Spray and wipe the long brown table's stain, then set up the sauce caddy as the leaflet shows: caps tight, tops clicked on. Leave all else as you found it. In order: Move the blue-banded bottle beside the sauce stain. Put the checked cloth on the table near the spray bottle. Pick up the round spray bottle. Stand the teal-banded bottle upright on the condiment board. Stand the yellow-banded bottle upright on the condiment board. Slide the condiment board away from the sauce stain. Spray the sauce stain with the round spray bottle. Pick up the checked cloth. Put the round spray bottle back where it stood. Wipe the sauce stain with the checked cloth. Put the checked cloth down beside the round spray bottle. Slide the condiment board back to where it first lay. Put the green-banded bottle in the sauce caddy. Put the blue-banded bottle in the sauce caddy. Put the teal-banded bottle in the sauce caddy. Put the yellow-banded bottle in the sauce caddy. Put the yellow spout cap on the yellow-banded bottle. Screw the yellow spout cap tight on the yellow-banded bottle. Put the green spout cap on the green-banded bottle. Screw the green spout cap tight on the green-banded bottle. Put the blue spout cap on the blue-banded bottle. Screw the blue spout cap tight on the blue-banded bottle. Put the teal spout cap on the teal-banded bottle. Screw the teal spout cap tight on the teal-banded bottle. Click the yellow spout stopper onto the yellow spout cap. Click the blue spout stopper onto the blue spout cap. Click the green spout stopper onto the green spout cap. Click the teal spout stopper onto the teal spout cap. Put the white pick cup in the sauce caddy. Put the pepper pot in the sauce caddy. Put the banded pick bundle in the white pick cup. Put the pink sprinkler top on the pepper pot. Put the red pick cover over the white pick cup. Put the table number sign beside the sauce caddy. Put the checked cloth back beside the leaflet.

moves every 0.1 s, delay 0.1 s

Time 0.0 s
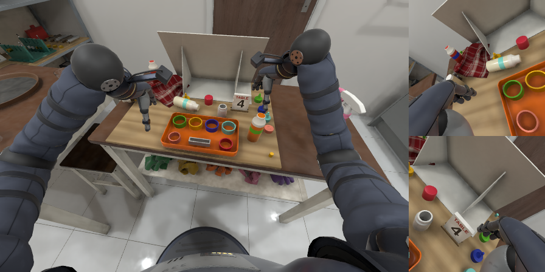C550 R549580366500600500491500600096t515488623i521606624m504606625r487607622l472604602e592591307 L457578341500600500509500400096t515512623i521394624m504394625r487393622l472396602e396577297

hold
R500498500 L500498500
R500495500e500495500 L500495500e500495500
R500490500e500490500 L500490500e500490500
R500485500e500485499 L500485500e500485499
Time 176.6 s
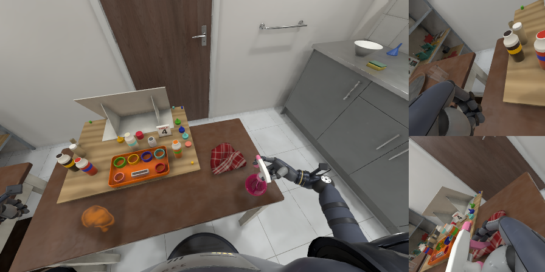C550 R557640324402510481482512598059t513510624i524579625m507589625r490542556l478542551e599620232 L348637283500600500581500441000t515442614i521454617m505451613r490460566l478461559e397608195

R479475492497496497500 Lt499550511i505455509m501458512
R465483486495493496500t505510499 Lt499558512i505450510m501449513
R455491483494491495500 Lt499566510i503444508m501452513
R451496481493489494500 Lt497564510i505446507m501453513
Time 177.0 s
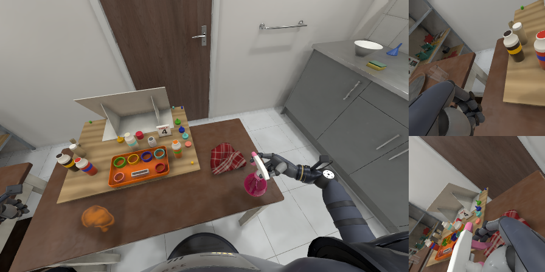C550 R549630321404513475477517596058t513511624i524579625m507588625r490543556l478542551e602618230 L348637283500600500581500441000t514442615i522453619m505450613r490460566l478461559e397608195

R451497481493489494500 Lt501534496i498479496m501476499
R452497481493490494500
R452497481493490494500
R452498481493490494500
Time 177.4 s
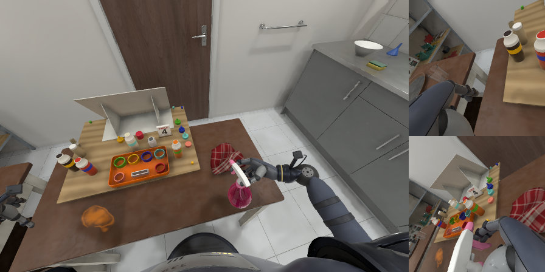C550 R528629312411518458464529589057t514511624i524579625m507588625r490543556l478542551e604617234 L348637283500600500581500441096t514510624i524396625m506396626r490460566l478461559e397608195

R452498481493490494500
R453499481493490494500
R454499481493490494500
R455500481493489494500
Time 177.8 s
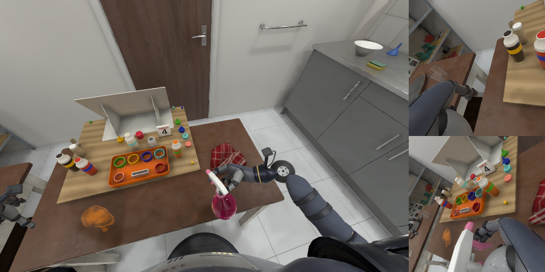C550 R508628303420520444454541579057t514511624i524579625m507588625r490543556l478542551e602620244 L348637283500600500581500441096t515512623i524396625m506394625r490460566l478461559e397608195

R456501481493489494500
R457502481493490493500
R458502481493490493500
R459503482493490494500t505509500i499492499m499497500
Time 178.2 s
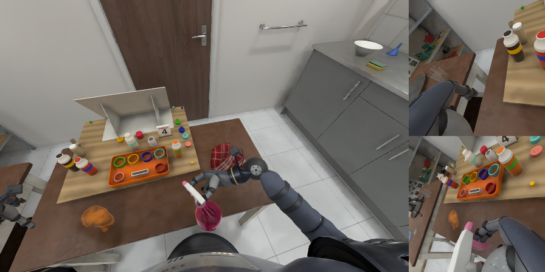C550 R489629294432520430447553566057t514512624i524579625m507588625r490543556l478542551e591625255 L348637283500600500581500441096t515512623i524396625m506394625r490460566l478461559e397608195

R459504482494490494500
R460504481494490494500
R460504481493490494500
R460504481493490493500e461500523
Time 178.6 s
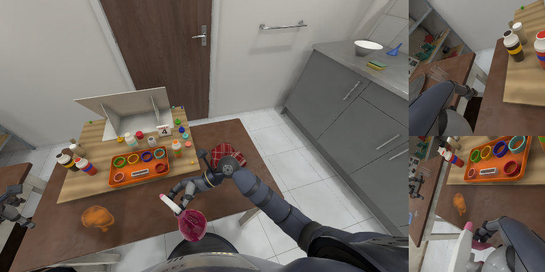C550 R472631285445518418443563552056t515512624i524579625m506588625r490543556l478542551e576629265 L348637283500600500581500441096t515512623i524396625m506394625r490460566l478461559e397608195

R460504481493490493500e463496526
R460504481493490494500e461495523
R460504481493490494500
R460504480494490494500
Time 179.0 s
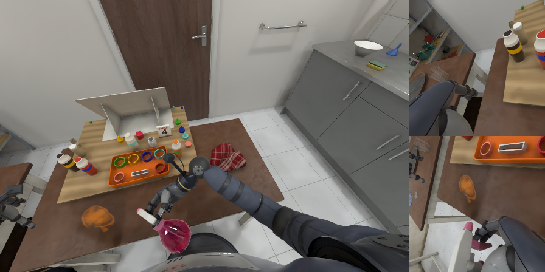C550 R455633277460513409442573536056t515512624i524579625m506587625r490543556l478542551e559628275 L348637283500600500581500441096t515512623i524396625m506394625r490460566l478461559e397608195

R463504481494490494500e460488519
R477502488496494496500e477489517
hold
R501500500
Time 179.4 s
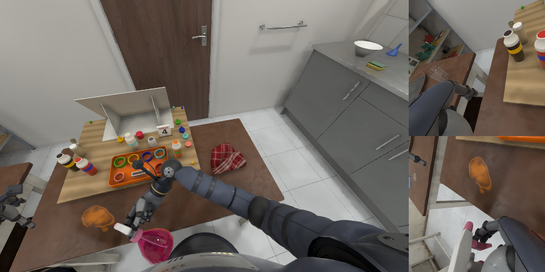C550 R441634269473507404444580522056t515512624i524579625m506587625r490543556l478542551e544624281 L349637283500600501581500441096t515512623i524396625m506394625r490460566l478461559e397608195

hold
hold
R500500500500500499500
hold
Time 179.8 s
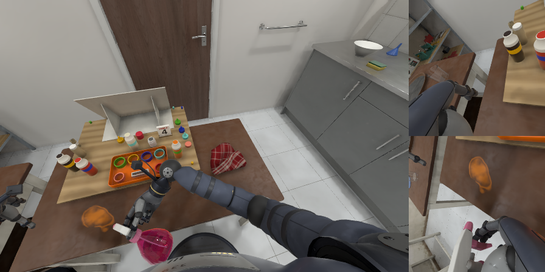C550 R441634269473507404444580522056t515512624i524579625m506587625r490543556l478542551e543624282 L348637283500600501581500441096t515512623i524396625m506394625r490460566l478461559e397608195

L500500500
Rt502508499i499491499
hold
hold
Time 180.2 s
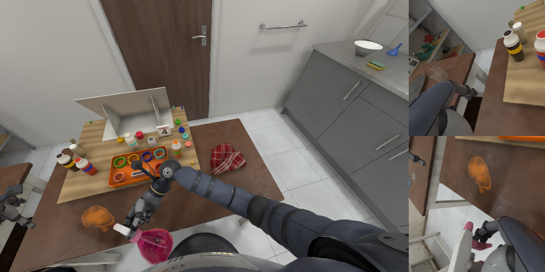C550 R441634269473508404444580522056t515513624i524579625m506587625r490543556l478542551e543624282 L348637283500600500581500441096t515512623i524396625m506394625r490460566l478461559e397608195

hold
hold
Rt505508500
hold
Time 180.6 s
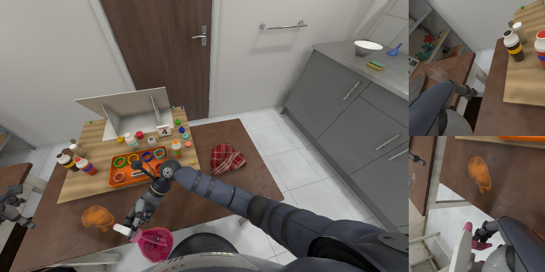C550 R441634269473508404444580522055t514513624i524578625m506587625r490543556l478542551e543624282 L348637283500600500581500441096t515512623i524396625m506394625r490460566l478461559e397608195

hold
hold
hold
hold
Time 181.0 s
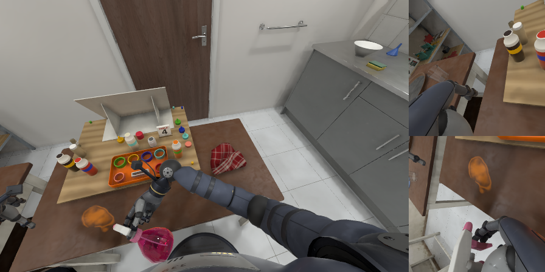C550 R441634269473508404444580522055t515512624i524578625m506587625r490543556l478542551e543624282 L348637283500600500581500441096t515512623i524396625m506394625r490460566l478461559e397608195

hold
hold
hold
hold
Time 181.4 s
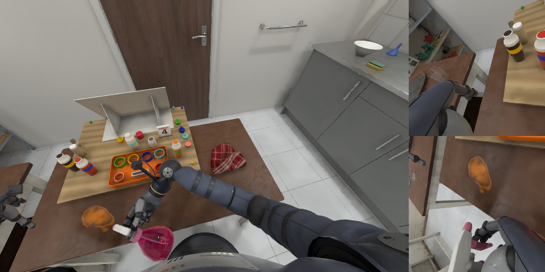C550 R441634269473508404444580522055t515512624i524578625m506587625r490543556l478542551e543624282 L348637283500600500581500441096t515512623i524396625m506394625r490460566l478461559e397608195

hold
hold
hold
hold
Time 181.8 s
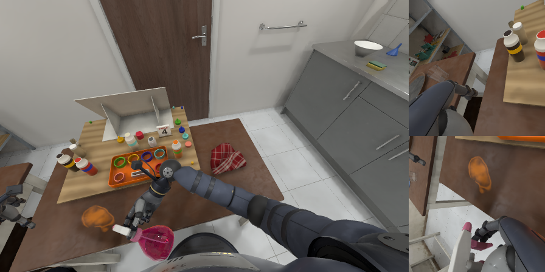C550 R441634269473508404444580522055t515512624i524578625m506587625r490543556l478542551e543624282 L348637283500600500581500441096t515512623i524396625m506394625r490460566l478461559e397608195

hold
hold
hold
hold
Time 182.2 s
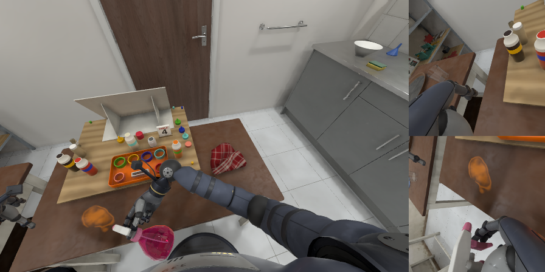C550 R441634269473508404444580522055t515512624i524578625m506587625r490543556l478542551e543624282 L348637283500600500581500441096t515512623i524396625m506394625r490460566l478461559e397608195

hold
hold
hold
hold
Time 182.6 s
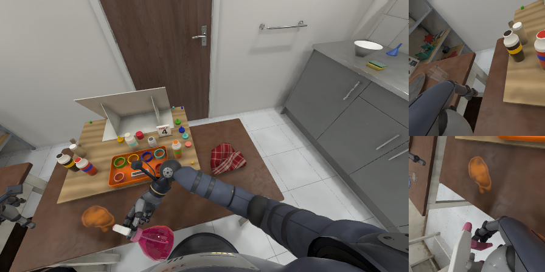C550 R441634269473508404444580522055t515512624i524578625m506587625r490543556l478542551e543624282 L348637283500600500581500441096t515512623i524396625m506394625r490460566l478461559e397608195

hold
hold
hold
hold
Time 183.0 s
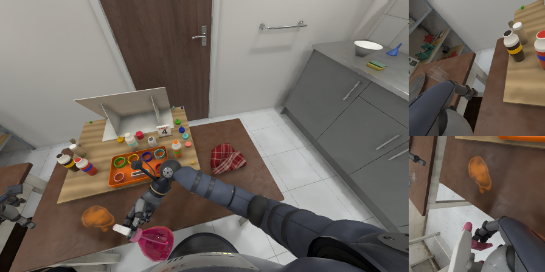C550 R441634269473508404444580522055t515512624i524578625m506587625r490543556l478542551e543624282 L348637283500600500581500441096t515512623i524396625m506394625r490460566l478461559e397608195

hold
hold
hold
hold
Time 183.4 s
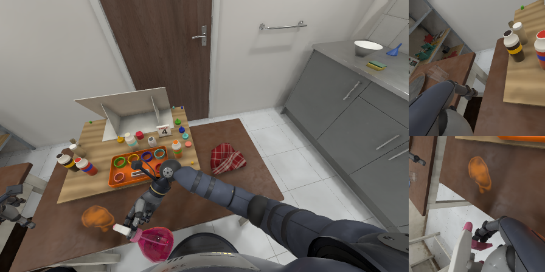C550 R441634269473508404444580522055t515512624i524578625m506587625r490543556l478542551e543624282 L348637283500600500581500441096t515512623i524396625m506394625r490460566l478461559e397608195

hold
hold
R499497502501502501500
R498495504501504502500e506499505
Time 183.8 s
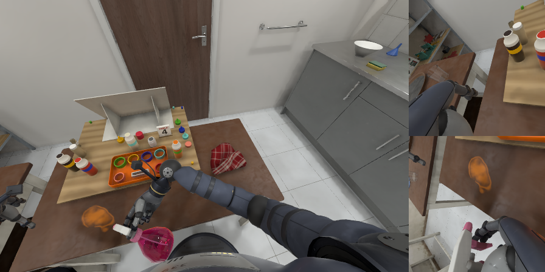C550 R441634269473508404444580522055t515512624i524578625m506587625r490543556l478542551e543624282 L348637283500600500581500441096t515512623i524396625m506394625r490460566l478461559e397608195

R497494504501504502500e508498507
R497495503502504502500t502508499e507498506
R498496502e504498503
R500499501500501500500e502499501 L500500499
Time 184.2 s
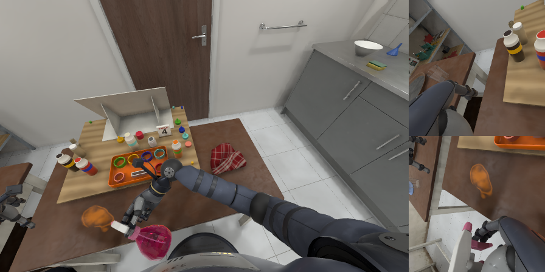C550 R440632271467509406443577527055t515512624i524578625m506587625r490543556l478542551e546624283 L348637283500600500581500441096t515512623i524396625m506394625r490460566l478461559e397608195

Re501500500
hold
hold
hold
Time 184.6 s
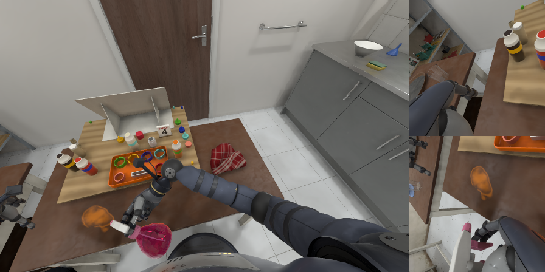C550 R440632271466509406443577528055t514513624i524578625m506587625r490543556l478542551e546623284 L348637283500600501581500441096t515512623i524396625m506394625r490460566l478461559e397608195

Rt504508500
hold
hold
hold
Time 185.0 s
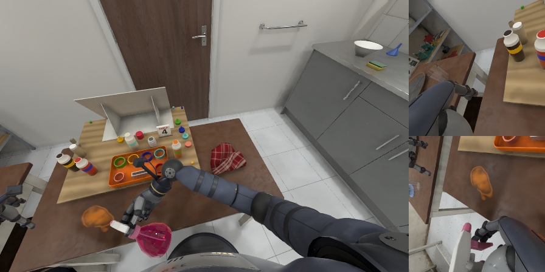C550 R440632271466509406443577528055t514512624i524578625m506587625r490543556l478542551e546623284 L348637283500600500581500441096t515512623i524396625m506394625r490460566l478461559e397608195

hold
hold
hold
hold
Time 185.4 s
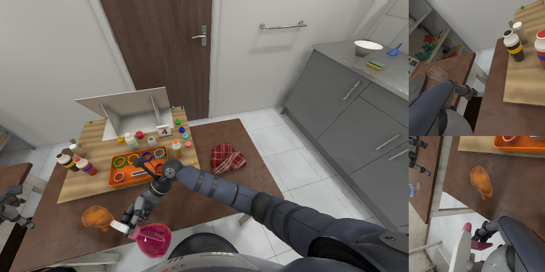C550 R440632271466509406443577528055t514512624i524578625m506587625r490543556l478542551e546623284 L348637283500600500581500441096t515512623i524396625m506394625r490460566l478461559e397608195

hold
hold
hold
hold
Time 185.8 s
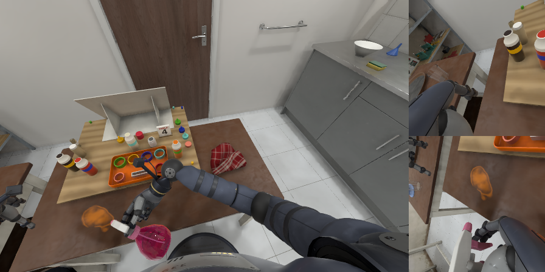C550 R440632271466509406443577528055t515512624i524578625m506587625r490543556l478542551e546623284 L348637283500600500581500441096t515512623i524396625m506394625r490460566l478461559e397608195

hold
hold
Rt505516499i498489499m500494500l500500501
Rt505526496i498484498m500489499r500500501
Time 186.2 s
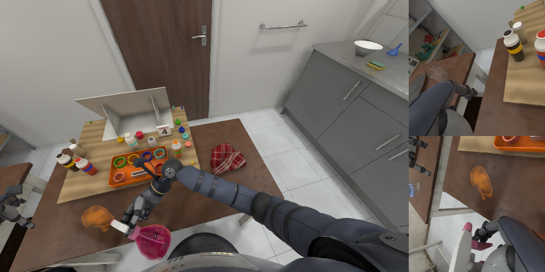C550 R440632271466509406443577528055t515512624i524578625m506587625r490543556l478542551e546623284 L348637283500600500581500441096t515512623i524396625m506394625r490460566l478461559e397608195

Rt505527495i498482497m500488499
Rt505527494i498478495m500487498r500500499
Rt504525494i498475495m500488498l500500499
hold
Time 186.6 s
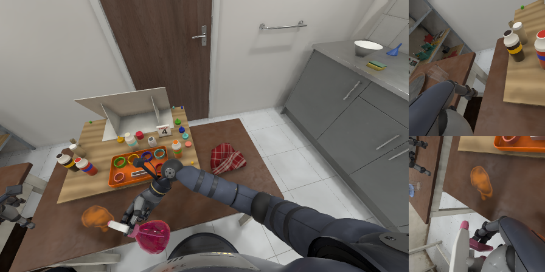C550 R440632271466509406443577528045t515519624i524577626m506582625r490543557l478542552e546623284 L348637283500600500581500441096t515512623i524396625m506394625r490460566l478461559e397608195

Rt504526494
hold
hold
Rt506527493i497478494m499491498
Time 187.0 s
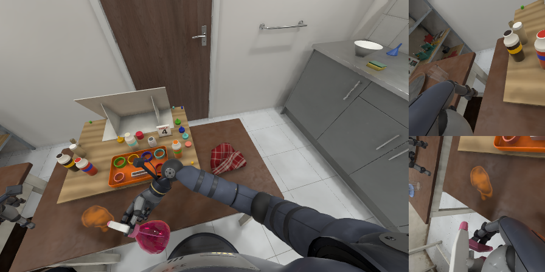C550 R440632271466509406443577528045t514518624i525575626m507580625r490543556l478542551e546623284 L348637283500600500581500441096t515512623i524396625m506394625r490460566l478461559e397608195

hold
hold
hold
hold
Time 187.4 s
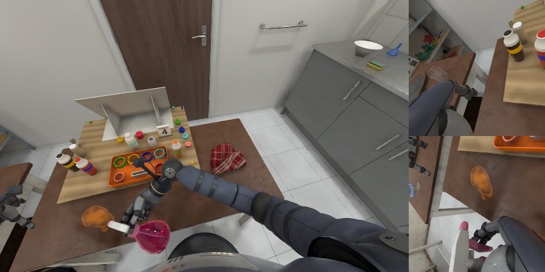C550 R440632271466509406443577528045t515518624i525575626m506580625r490543556l478542551e546623284 L348637283500600500581500441096t515512623i524396625m506394625r490460566l478461559e397608195

hold
hold
hold
hold
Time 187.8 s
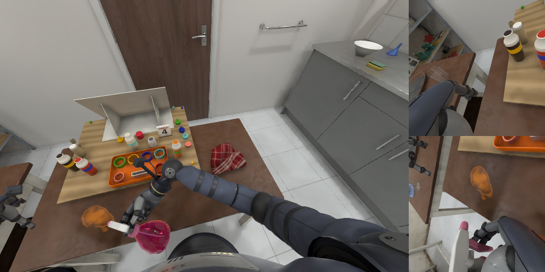C550 R440632271466509406443577528045t515518624i525575626m506580625r490543556l478542551e546623284 L348637283500600500581500441096t515512623i524396625m506394625r490460566l478461559e397608195

hold
hold
hold
hold
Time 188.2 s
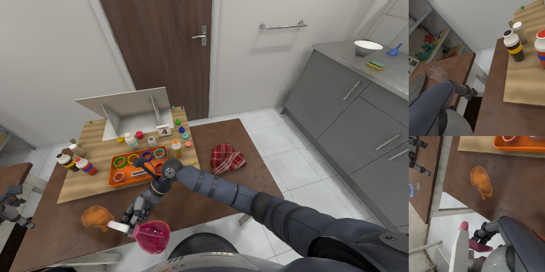C550 R440632271466509406443577528045t515518624i525575626m506580625r490543556l478542551e546623284 L348637283500600500581500441096t515512623i524396625m506394625r490460566l478461559e397608195

hold
hold
hold
hold
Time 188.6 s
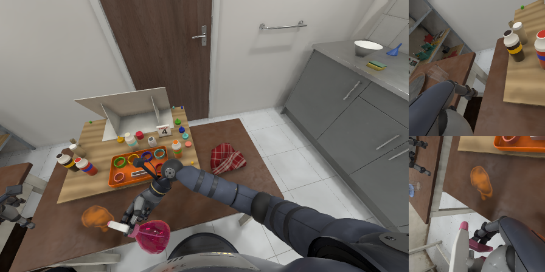C550 R440632271466509406443577528045t515518624i525575626m506580625r490543556l478542551e546623284 L348637283500600500581500441096t515512623i524396625m506394625r490460566l478461559e397608195

hold
hold
hold
hold
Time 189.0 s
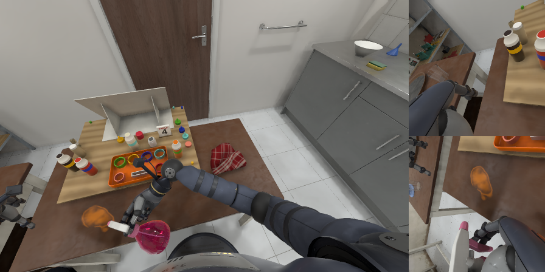C550 R440632271466509406443577528045t515518624i525575626m506580625r490543556l478542551e546623284 L348637283500600500581500441096t515512623i524396625m506394625r490460566l478461559e397608195

Ri497477493m500491498
hold
hold
hold
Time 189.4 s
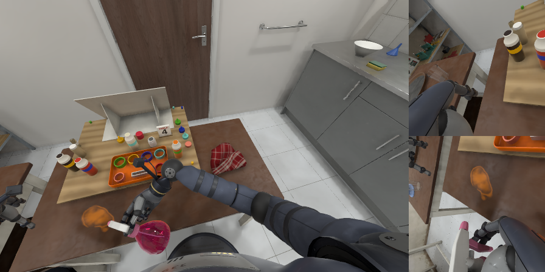C550 R440632271466509406443577528045t515518624i524575626m506580625r490543556l478542551e546623284 L348637283500600500581500441096t515512623i524396625m506394625r490460566l478461559e397608195

hold
hold
hold
hold
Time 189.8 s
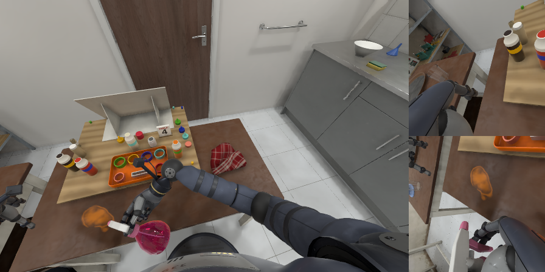C550 R440632271466509406443577528045t515518624i524575626m506580625r490543556l478542551e546623284 L348637283500600500581500441096t515512623i524396625m506394625r490460566l478461559e397608195

hold
hold
hold
hold
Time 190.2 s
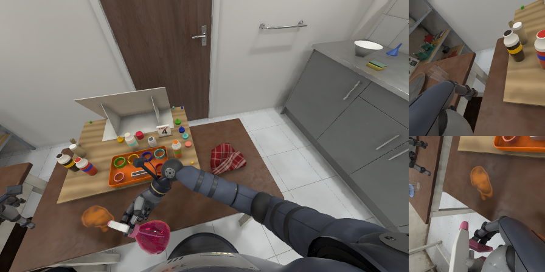C550 R440632271466509406443577528045t515518624i524575626m506580625r490543556l478542551e546623284 L348637283500600500581500441096t515512623i524396625m506394625r490460566l478461559e397608195

hold
hold
hold
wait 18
R506500497499501499500t505524495i497480495m501493499
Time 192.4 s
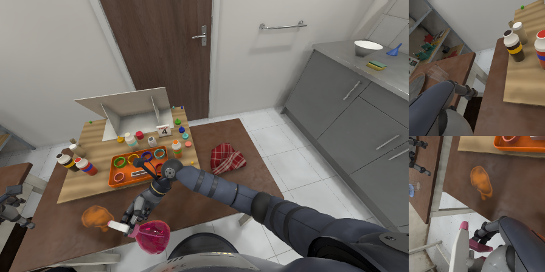C550 R440632271466509406443577528045t515518624i524575626m506580625r490543556l478542551e546623284 L348637283500600500581500441096t515512623i524396625m506394625r490460566l478461559e397608195

R513500496499503498500t505520496i497482496m501495499
R516500495499504497500t504516498i497484497m500497500
R516500495498504497500t504514498i498485497m500498500
R515501495498503497500t504513498i498486497m500499500
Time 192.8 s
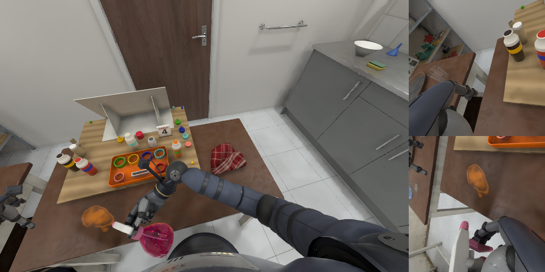C550 R444632270463509407446579529045t515518624i524576626m507580625r490543556l478542551e551625282 L348637283500600500581500441096t515512623i524396625m506394625r490460566l478461559e397608195

R514501495498503497500t504512499i499487498
R509500497t504511499
Ri499487498m500498500
Ri498488498
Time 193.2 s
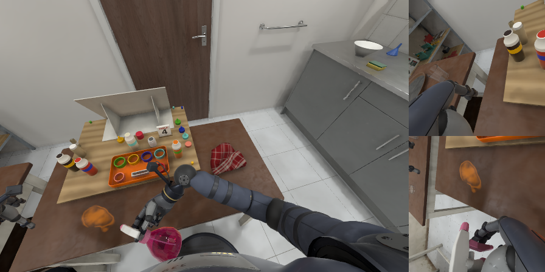C550 R449633268459508409450581529049t515515625i524576626m507583625r490543556l478542551e557626280 L348637283500600500581500441096t515512623i524396625m506394625r490460566l478461559e397608195

Rt504512499
hold
R500500500500500499500
Rt504512499i499488498
